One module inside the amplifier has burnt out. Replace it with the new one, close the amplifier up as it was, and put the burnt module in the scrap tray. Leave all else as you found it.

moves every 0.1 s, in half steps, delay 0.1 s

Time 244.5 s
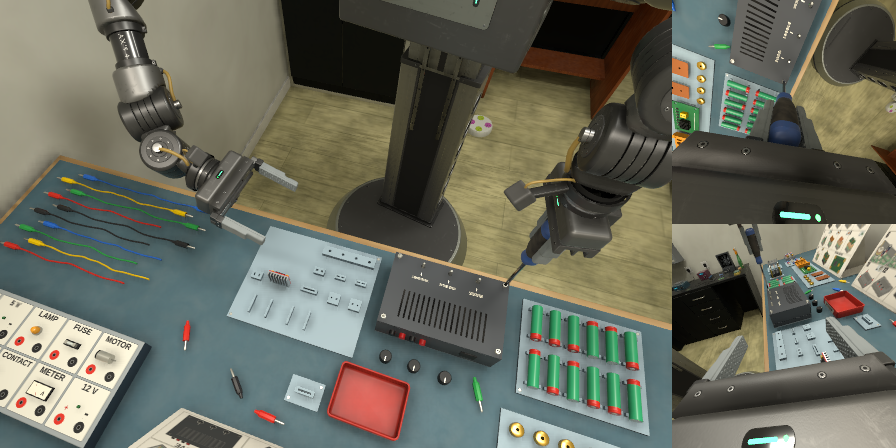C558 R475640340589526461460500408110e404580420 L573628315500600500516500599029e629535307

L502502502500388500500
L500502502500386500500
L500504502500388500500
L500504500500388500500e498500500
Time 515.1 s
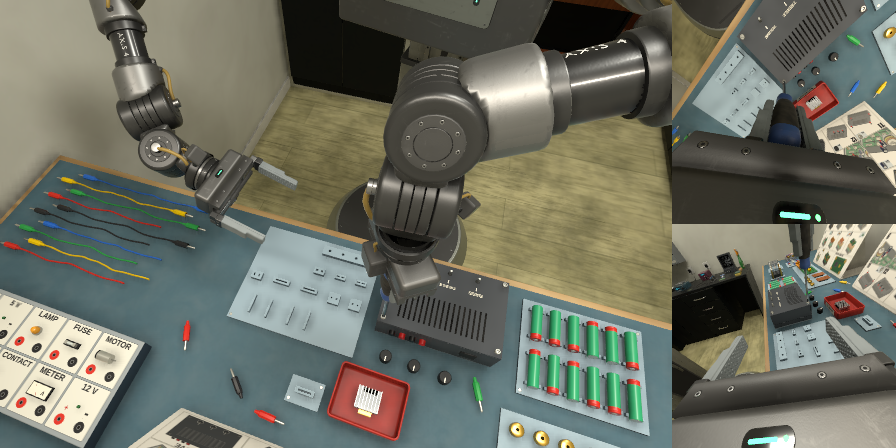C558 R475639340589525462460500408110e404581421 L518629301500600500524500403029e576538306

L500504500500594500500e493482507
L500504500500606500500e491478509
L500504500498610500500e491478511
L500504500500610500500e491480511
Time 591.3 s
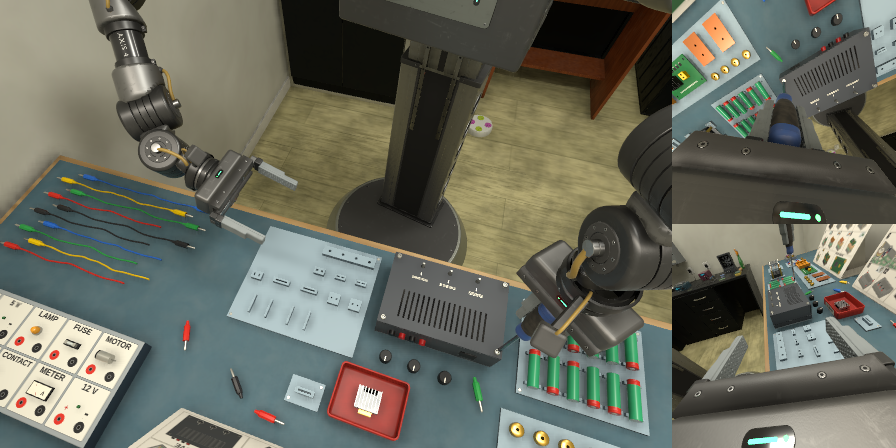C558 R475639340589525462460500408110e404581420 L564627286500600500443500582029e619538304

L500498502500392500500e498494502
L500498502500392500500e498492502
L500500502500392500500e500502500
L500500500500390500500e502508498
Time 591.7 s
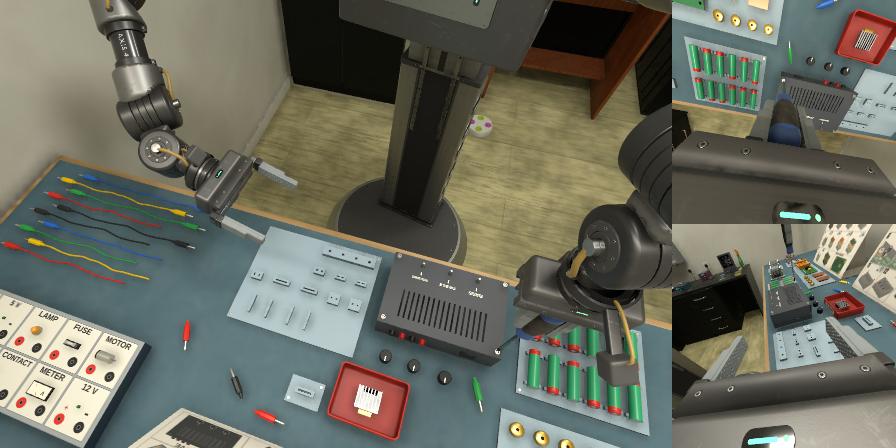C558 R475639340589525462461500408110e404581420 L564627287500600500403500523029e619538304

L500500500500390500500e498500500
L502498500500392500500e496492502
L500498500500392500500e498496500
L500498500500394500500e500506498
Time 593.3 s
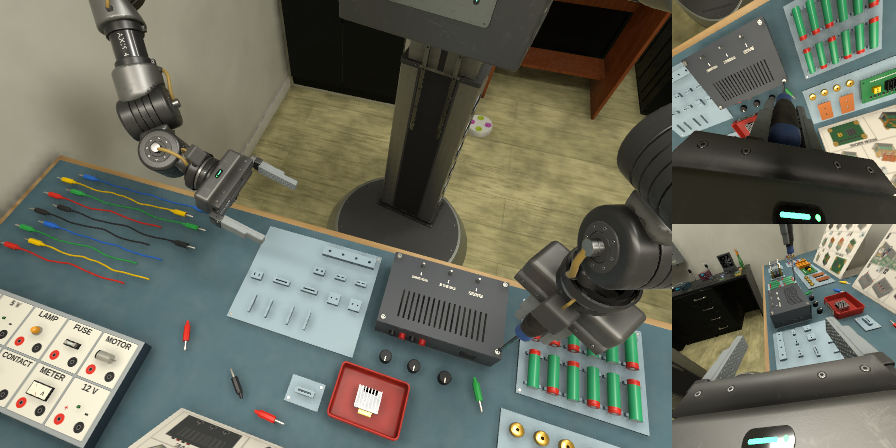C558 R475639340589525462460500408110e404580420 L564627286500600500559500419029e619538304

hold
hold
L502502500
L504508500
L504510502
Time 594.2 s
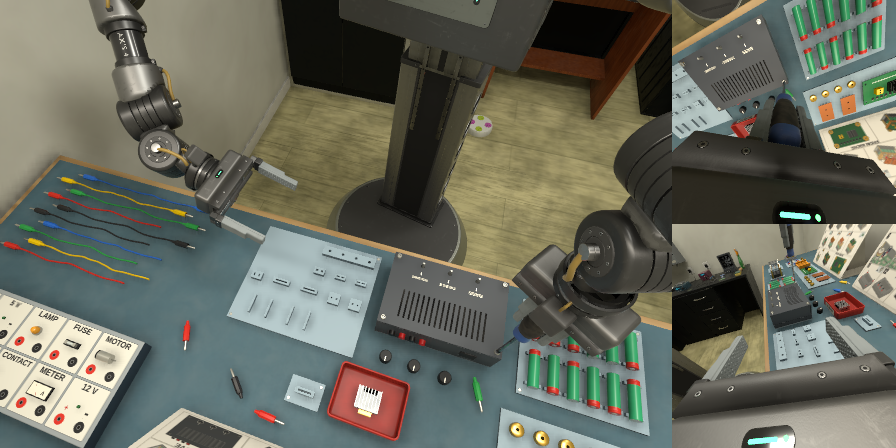C558 R475639340589525462460500408110e404580420 L564629287500600500559500419029e619539303

L502506500500536500500
L500506500500562500500
L500506500500582500500e494490503
L500506500500594498500
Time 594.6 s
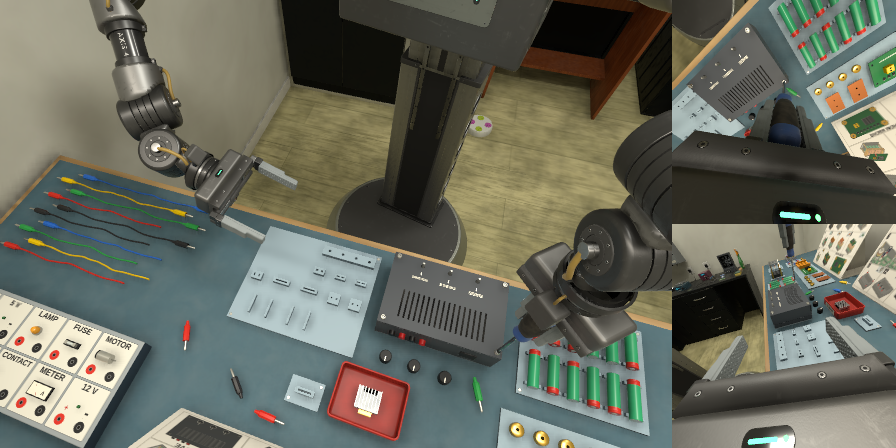C558 R475639340589525462460500408110e404580420 L564629287500600500533500406029e619539303

L500506500500594500500
L500506500500594500500
L500504500502594500500e496490502
L500504500502594500500e494488501
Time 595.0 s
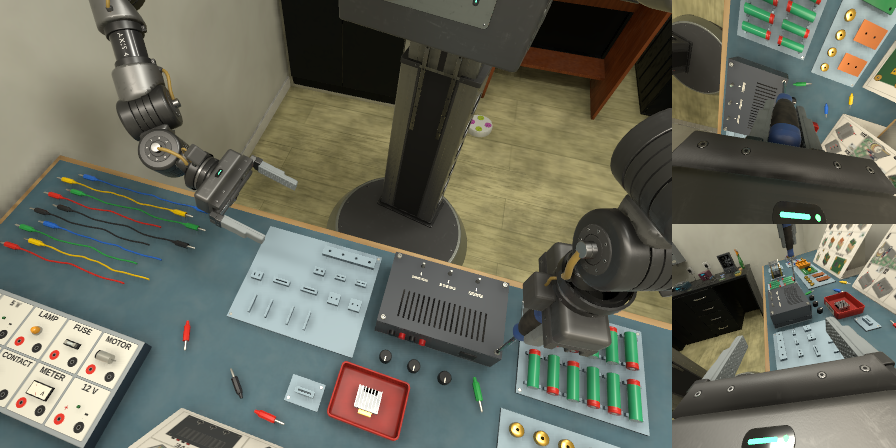C558 R475639340589525462460500408110e404581421 L564629287500600499478500402029e618537304

L500504500500592500500e500504498
L500504500500576500500e502512496
L498504500500560500500
L500504500500542500500
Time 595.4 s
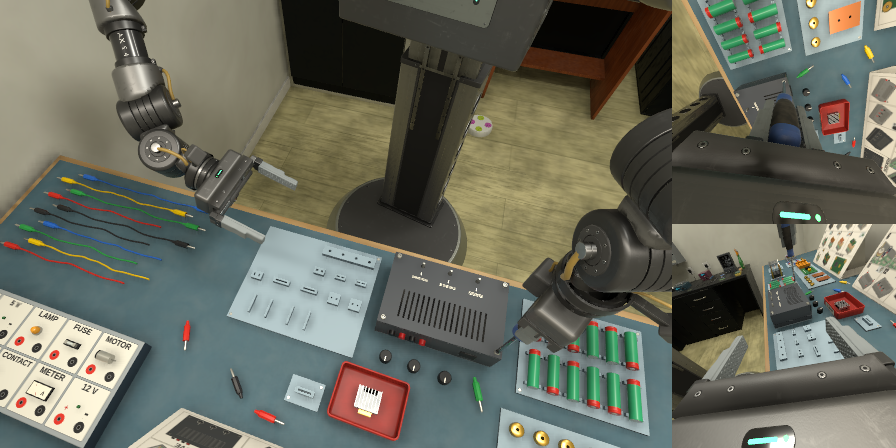C558 R475639340589525462460500408110e404581420 L564630287500600500427500431029e617536304

L498504500500534500500
L500504500500538500500
L500504500500546500500
L500504500500552502500
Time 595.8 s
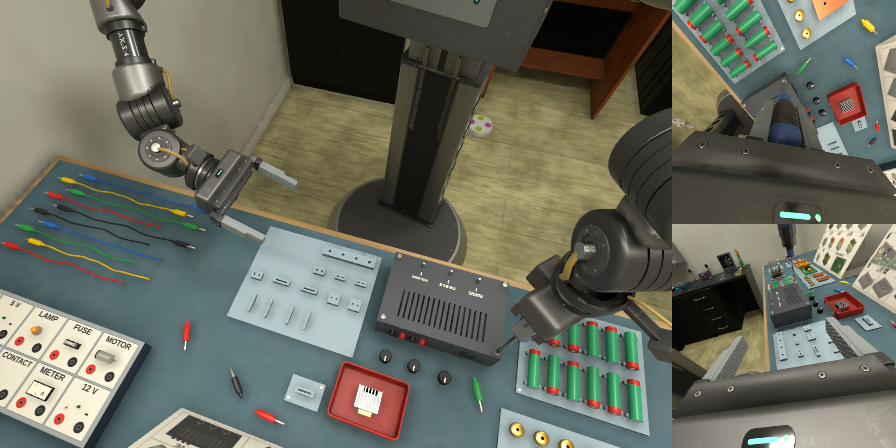C558 R475639340589525462460500408110e404580420 L564630287501600500410500457029e617536304

L500504500502552502500
L500506500502552500500
L498506500500552500500e502512498
L498506502500554500500e504512498
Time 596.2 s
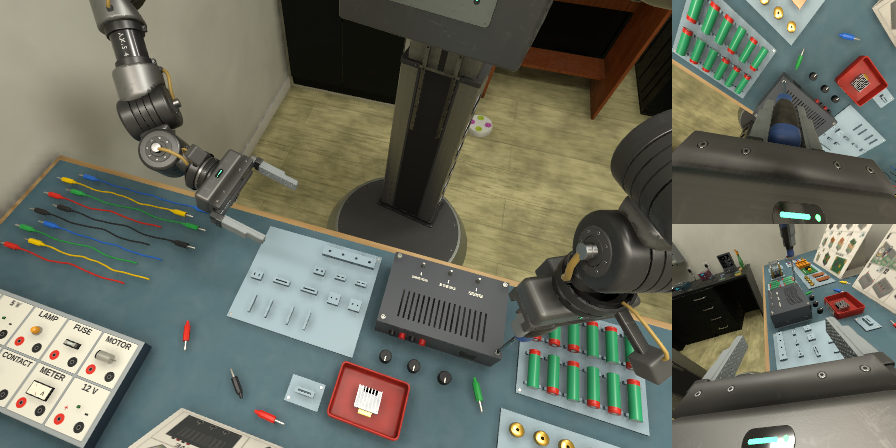C558 R475639340589525462460500408110e404580420 L564630287500600500401500489029e617535304

L500506502500554502500e504506498
L500506500502554502500e502498500
L500504500502554502500e500496502
L500504500502554500500
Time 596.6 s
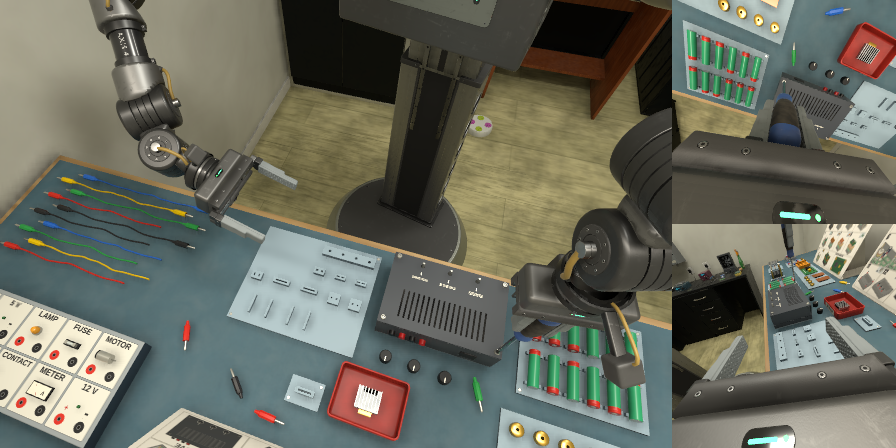C558 R475639340589525462460500408110e404580420 L564630287500600499402501519029e617536304

L500504502500554500500
L500504502500546500500
L500504500500536500500
L500504500502522500500
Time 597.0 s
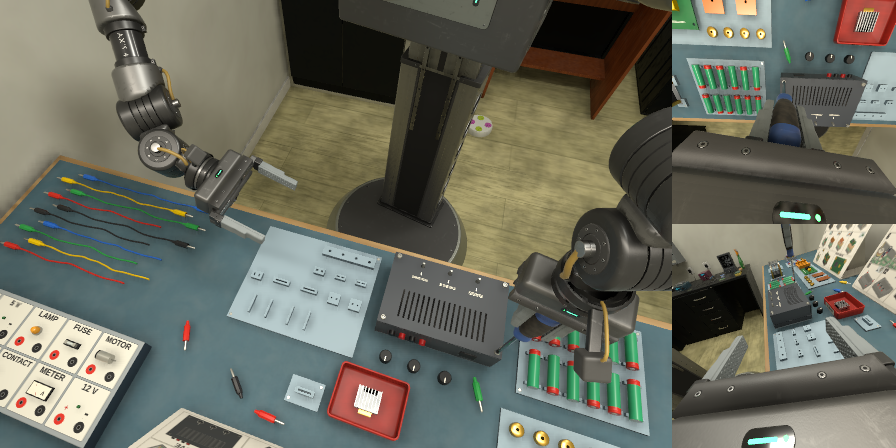C558 R475639340589525462460500408110e404581421 L564630287501600499414501551029e617535304

hold
hold
hold
hold
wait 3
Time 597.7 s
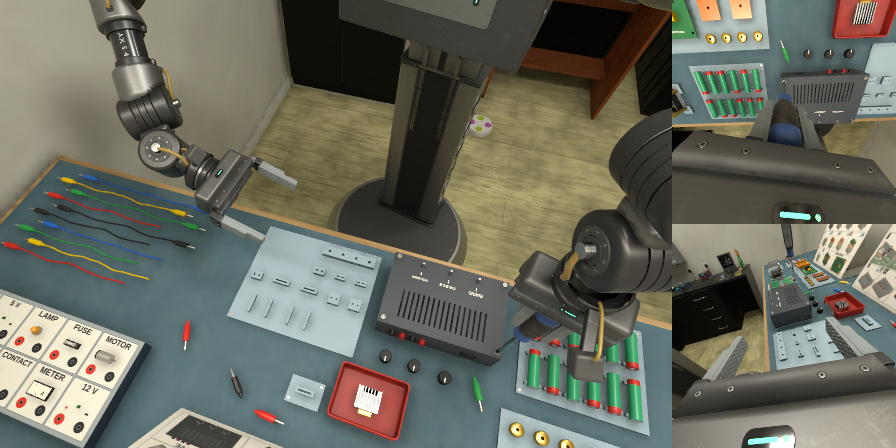C558 R475639340589525462460500408110e404581421 L564630287501600500417501556029e617535304

L500502502500500502500
L500502502500496502500
L500502500500494500500
L500502500502492500500
L500500500
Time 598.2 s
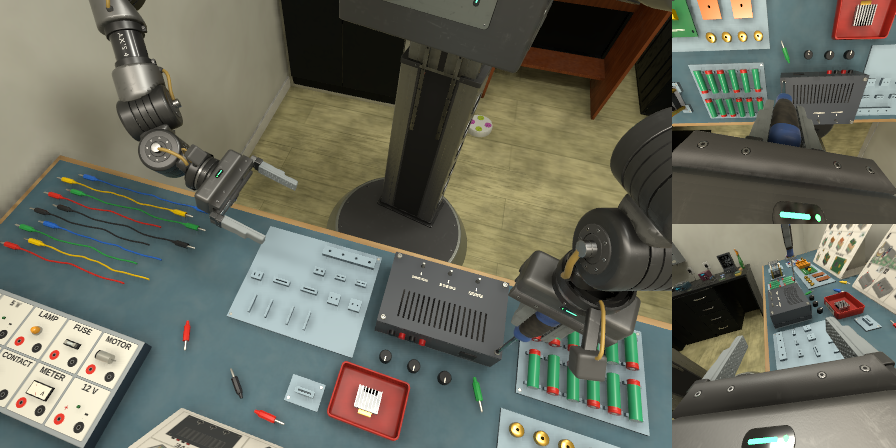C558 R475639340589525462460500408110e404581421 L564630287500600499416501554029e617535304

L500496502
hold
hold
hold
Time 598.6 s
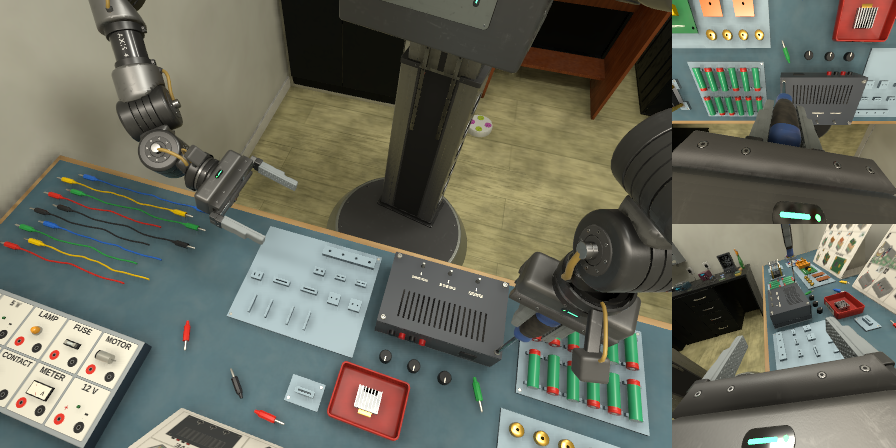C558 R475639339589525462460500408110e404581421 L564629287500600500415500552029e617535304

hold
hold
L500494500502492500500
L500490500502482500500
L500486500500472500500
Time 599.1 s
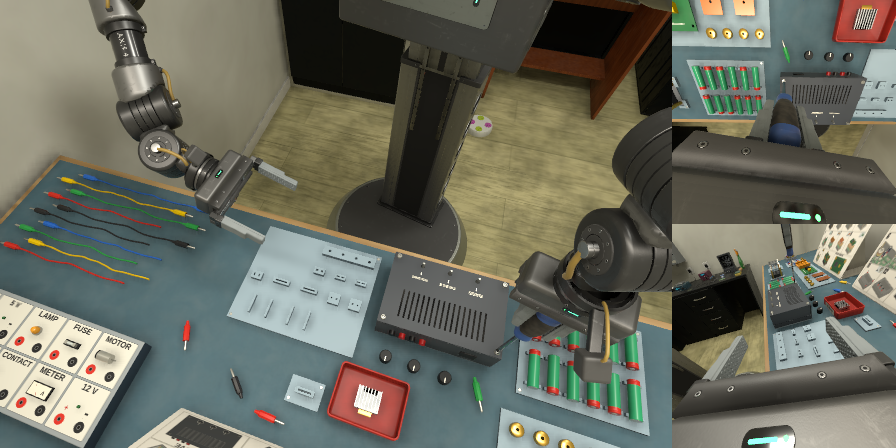C558 R475639340589525462460500408110e404581421 L564629287500600501413500549029e617535305

L500484500498466500500
L502482500498464500500
L502482502500462500500
L503484504500462500500e504490502
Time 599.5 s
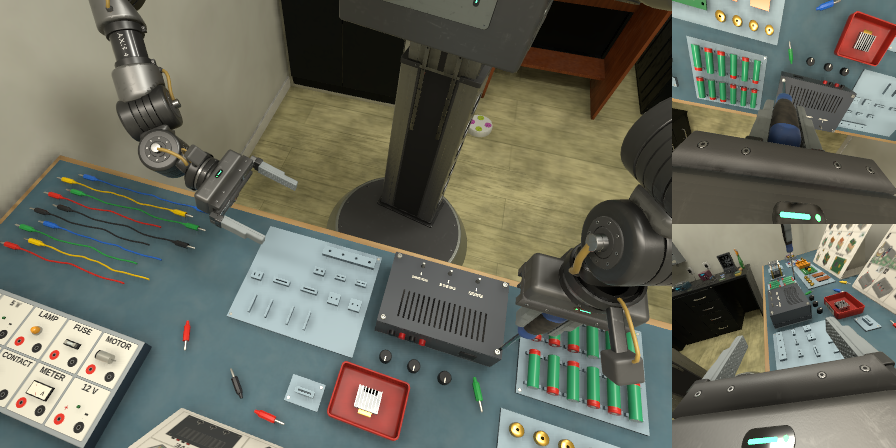C558 R475639340589525462460500408110e404581421 L564626287500600500405500531029e618534305

L503488508500460500500e506492503
L505492511500462500500e508496503
L505496513500462500500e510502503
L506496515500462500500e510502503
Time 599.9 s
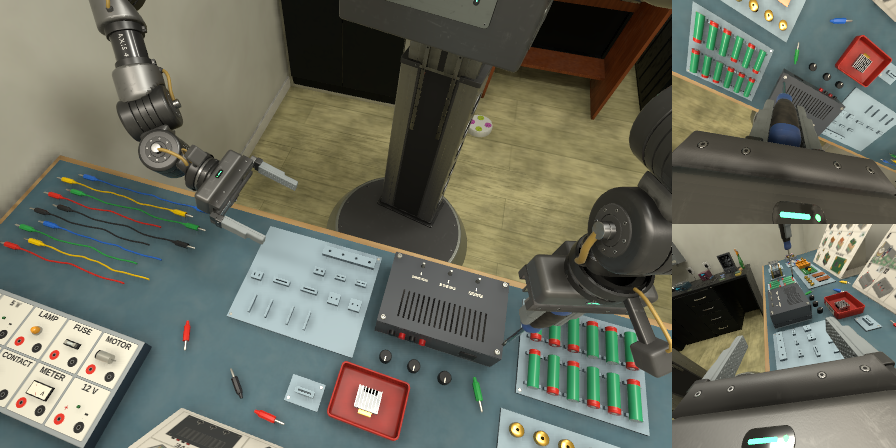C558 R475639340589525462461500408110e404581420 L565623288500600500400500502029e619533305

L506498517500460500500e510502501
L506498517500460500500
L506498517502462500500
L506500519502462500500
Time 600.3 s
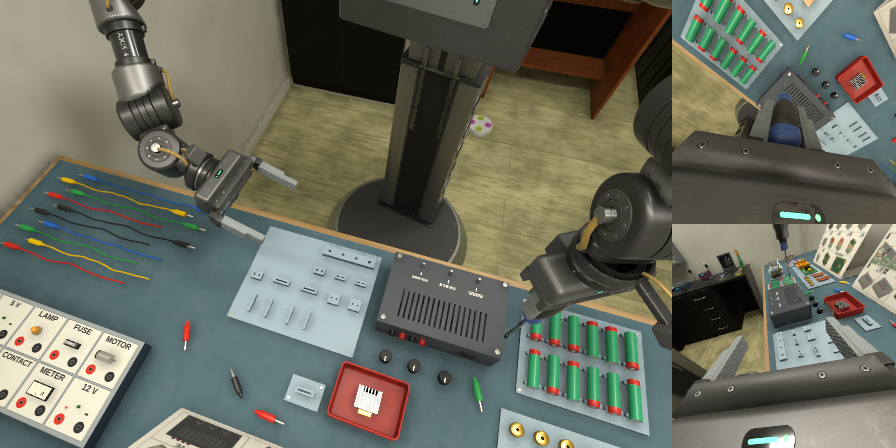C558 R475639340589525462460500408110e404581421 L566623291500600500403500475029e622533306

L504500521500462500500
L502500520500462500500
L504498521500462500500
L504500519500462500500
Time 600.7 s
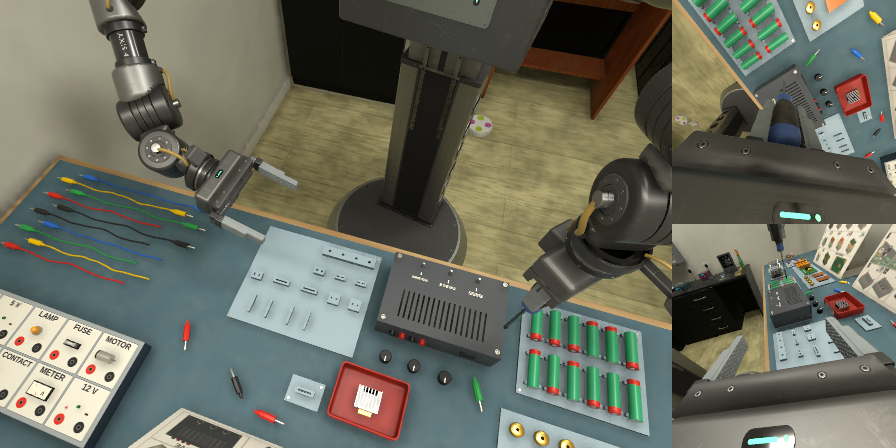C558 R475639340589525462460500408110e404581420 L567623295500600500413500451029e623534306

L506500519500462500500
L506500519500462500500e504498502
L506500519502462500500e506496503
L506500519502462500500
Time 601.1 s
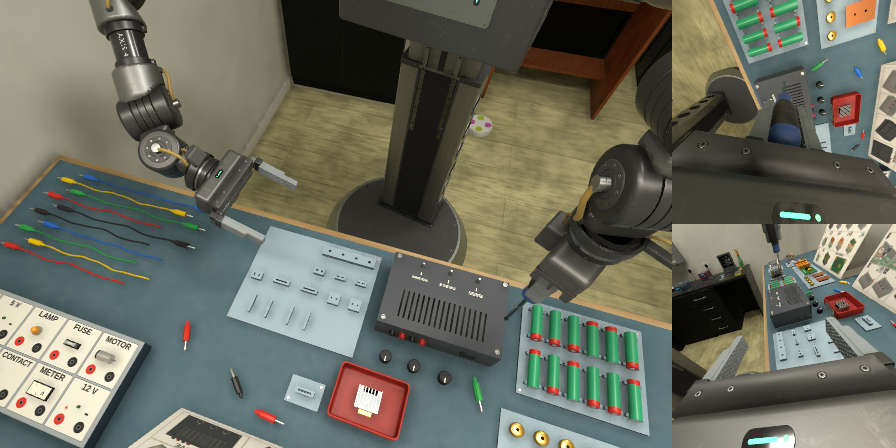C558 R475639339589525462460500408110e404581420 L568623299500600500429500430029e625535306

L508500519500460500500
L508500517500462500500
L506500517500462500500
L504498517500462500500
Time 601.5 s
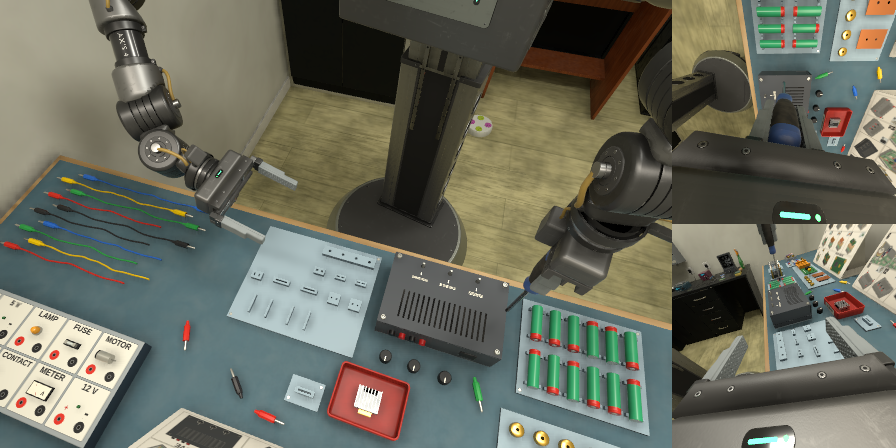C558 R475639340589525462460500408110e404581420 L569623302500600500447500415029e627535306

L504498519500462498500
L506498519500462500500
L506500519500462500500
L508500519500462500500e505496505
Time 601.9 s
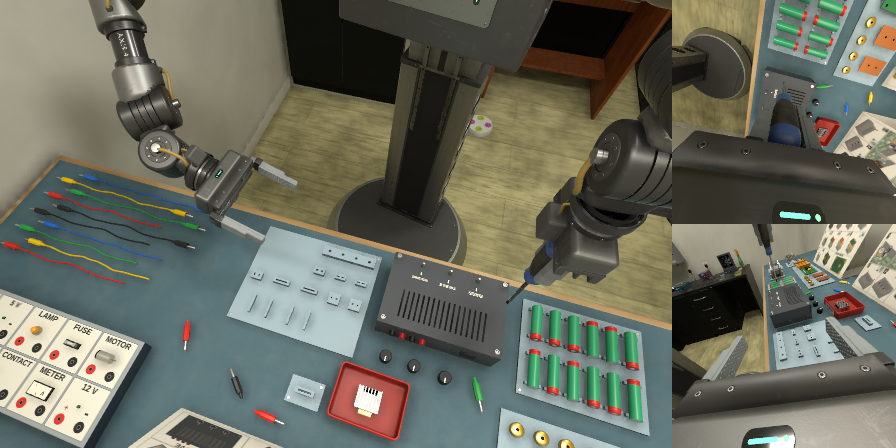C558 R475639340589525462460500408110e404581420 L570623306500600500475500403029e628535307

L508500519502462500500e503492504
L506498519502462500500e503486506
L504496519500462500500e501480508
L506498519500462500500e499484506
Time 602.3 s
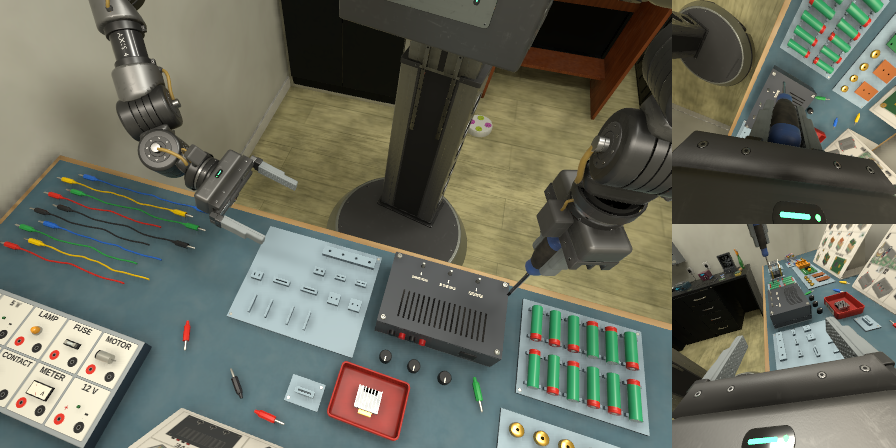C558 R475639340589525462460500408110e404580420 L572623309500600500501500400029e629534307

L506498517500462500500e503490504
L506498517500460500500
L506502517500460500500
L504500515500462500500
